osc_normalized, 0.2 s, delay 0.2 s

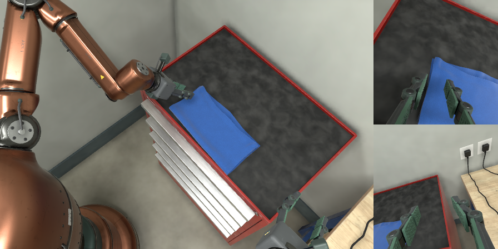R 808 89 444, 53 64 -56, 74 -67 -7, 66. L 490 525 230, 51 33 -79, 68 -72 14, 38. Camera 539 -53 1177, -3 43 -90, 100 7 0

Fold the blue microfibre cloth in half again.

[0.000, 0.000, 0.000, 0.000, 0.000, 0.000, 0.04, 0.008, -0.003, -0.092, 0.000, 0.003, -0.013, 0.45]
